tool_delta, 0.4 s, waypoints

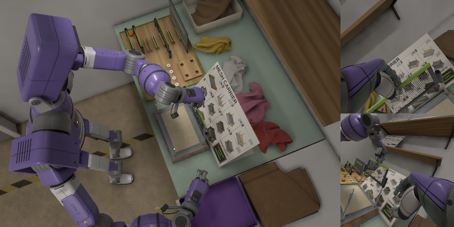R 50 1179 157, 10 84 54, 55 -50 67, 34, tips 15 23 124, 24 71 125, 6 71 125, -10 40 66. L 54 1122 456, 6 100 5, -95 8 -31, 0, tips 15 -39 124, 23 -53 125, 6 -52 126, -10 -43 56. Base. Camera 1414, -5 94 35, 100 5 0

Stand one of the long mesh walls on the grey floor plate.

R500500500500500500501t500499500i500500500m500500500r500500500 L500501514t505460477i496520489m497526481r500500500 B500500500
